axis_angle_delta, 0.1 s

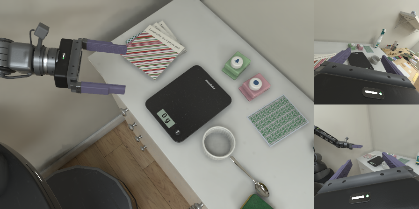R 332 -339 269, 55 84 -7, 84 -54 5, 110. L 521 76 222, 76 -59 -26, -57 -81 16, 110. Camera 420 -261 795, 18 34 -92, 79 -61 -7

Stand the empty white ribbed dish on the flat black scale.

right position: 0.0 0.0 0.0
left position: 1.5 -4.7 -1.2; rotation: 0.73 0.68 0.00 8.6
